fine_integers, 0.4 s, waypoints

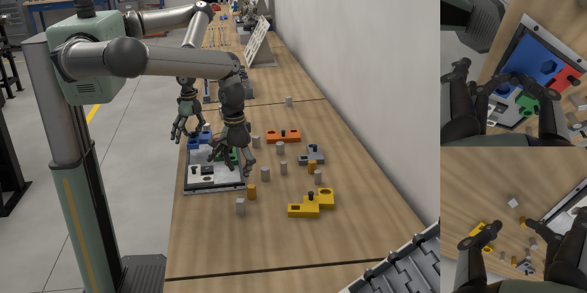R 534 -348 153, 0 0 -100, -72 69 0, 40, tips 0 -30 145, 23 102 129, 0 28 146, -23 99 133. L 345 98 86, -1 0 -100, 86 51 -1, 8, tips 0 15 144, 23 -78 145, 0 -11 146, -23 -77 145. Base. Camera 591 -1497 772, -8 90 -42, 99 5 -9
53450,-34766,15348,-12279,28889,60,4006,0,-2958,14453,2303,10241,12934,0,2818,14609,-2303,9864,13266,34458,9777,8570,-15519,-27227,67,807,0,1520,14415,2303,-7826,14482,0,-1057,14577,-2303,-7743,14514,0,0,0

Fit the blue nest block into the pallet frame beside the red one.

53433,-34786,15359,-12275,28889,57,4003,0,-2944,14447,2303,10181,12974,0,2791,14606,-2303,10271,12871,34484,9839,7941,-15548,-27234,49,0,0,-910,13148,2303,-7920,14463,0,2435,12380,-2303,-7810,14485,-10,-3,-1
